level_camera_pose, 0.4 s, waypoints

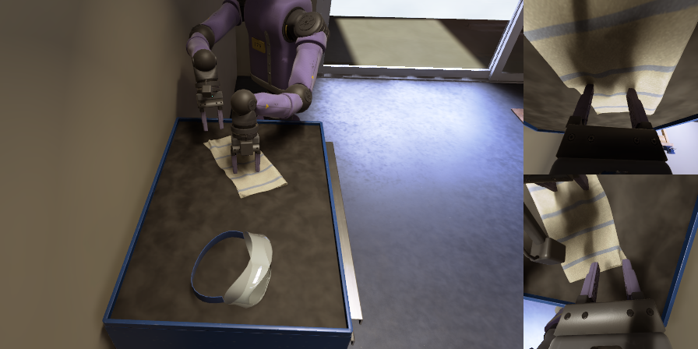R -130 621 900, 12 86 -49, -97 0 -25, 34. L -33 665 770, 3 97 -25, 99 1 14, 49. Camera 1640, 1 67 75, 100 -1 0
R467655475512586451403500475034 L492666443503597475599501514049

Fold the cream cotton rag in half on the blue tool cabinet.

R471656479512592462404500471028 L498664447503597475599500514049
